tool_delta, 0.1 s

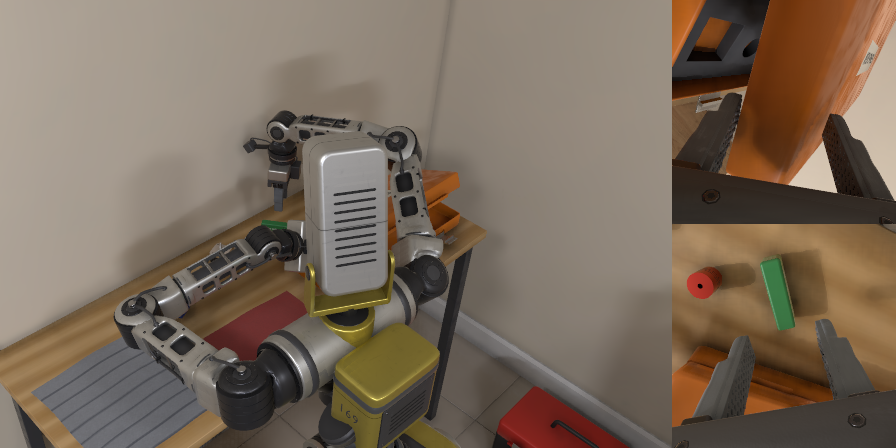R -73 1100 1505, -1 100 0, 14 0 99, 46. L 50 1088 1312, 68 47 56, 2 -77 63, 61. Base. Camera 1208, 4 61 79, 100 -6 0

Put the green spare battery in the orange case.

R504498510 L500501500500500500499 B500500500
